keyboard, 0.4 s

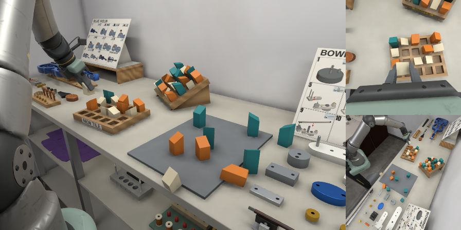R -340 266 896, 29 88 38, 79 1 -62, 31. Base. Camera 406, -2 41 91, 100 4 0

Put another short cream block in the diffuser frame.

> a36 f11 w1 i1 q1 l1 x10
